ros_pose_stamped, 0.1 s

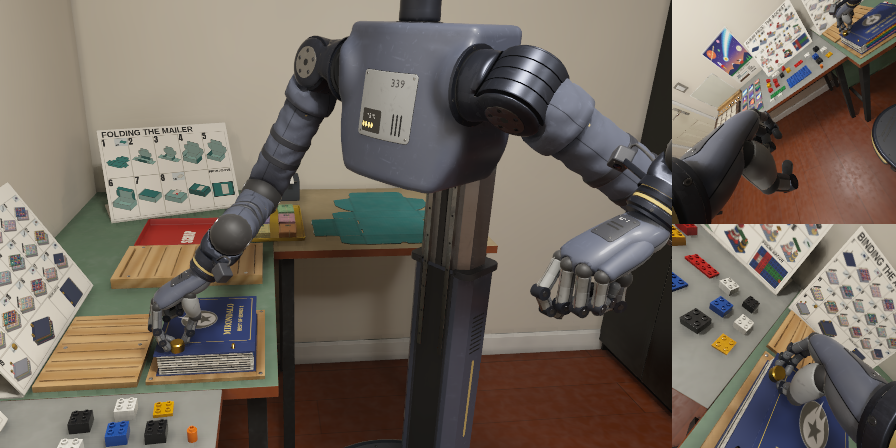R 458 -167 70, 0 0 -100, 88 -48 0, 13, tips 9 34 123, 25 64 126, 6 59 124, -10 43 56, -22 42 51. L 229 434 304, 0 0 -100, -88 48 0, 22, tips 16 -21 107, 17 -73 108, 6 -44 74, -10 -40 66, -21 -39 60. Base. Camera 823 685 631, -61 -71 -35, -76 65 2
right_pose: {position: {x: 0.4580, y: -0.1667, z: 0.0696}, orientation: {x: 0.859, y: 0.512, z: 0.000, w: 0.001}}
right_gripper: {position: 0.0125}
right_thumb: {thumb_x: 0.0092, thumb_y: 0.0340, thumb_z: 0.1230}
right_index: {index_x: 0.0248, index_y: 0.0641, index_z: 0.1260}
right_middle: {middle_x: 0.0055, middle_y: 0.0590, middle_z: 0.1237}
right_ring: {ring_x: -0.0101, ring_y: 0.0428, ring_z: 0.0559}
right_little: {little_x: -0.0217, little_y: 0.0417, little_z: 0.0512}
left_pose: {position: {x: 0.2295, y: 0.4339, z: 0.3036}, orientation: {x: -0.512, y: 0.859, z: 0.000, w: 0.001}}
left_gripper: {position: 0.0221}
left_thumb: {thumb_x: 0.0164, thumb_y: -0.0211, thumb_z: 0.1068}
left_index: {index_x: 0.0165, index_y: -0.0727, index_z: 0.1077}
left_middle: {middle_x: 0.0060, middle_y: -0.0437, middle_z: 0.0741}
left_ring: {ring_x: -0.0100, ring_y: -0.0400, ring_z: 0.0660}
left_little: {little_x: -0.0210, little_y: -0.0388, little_z: 0.0600}
base: {forward: 0.0000, left: 0.0000, turn_left: 0.000}

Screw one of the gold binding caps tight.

right_pose: {position: {x: 0.4591, y: -0.1657, z: 0.0705}, orientation: {x: 0.850, y: 0.527, z: 0.000, w: 0.001}}
right_gripper: {position: 0.0003}
right_thumb: {thumb_x: 0.0082, thumb_y: 0.0340, thumb_z: 0.1220}
right_index: {index_x: 0.0248, index_y: 0.0641, index_z: 0.1250}
right_middle: {middle_x: 0.0055, middle_y: 0.0590, middle_z: 0.1227}
right_ring: {ring_x: -0.0100, ring_y: 0.0413, ring_z: 0.0562}
right_little: {little_x: -0.0210, little_y: 0.0408, little_z: 0.0519}
left_pose: {position: {x: 0.2296, y: 0.4345, z: 0.3032}, orientation: {x: -0.512, y: 0.859, z: 0.000, w: 0.000}}
left_gripper: {position: 0.0219}
left_thumb: {thumb_x: 0.0161, thumb_y: -0.0210, thumb_z: 0.1069}
left_index: {index_x: 0.0166, index_y: -0.0727, index_z: 0.1076}
left_middle: {middle_x: 0.0060, middle_y: -0.0436, middle_z: 0.0737}
left_ring: {ring_x: -0.0100, ring_y: -0.0398, ring_z: 0.0652}
left_little: {little_x: -0.0208, little_y: -0.0392, little_z: 0.0596}
base: {forward: 0.0000, left: -0.0001, turn_left: 0.000}
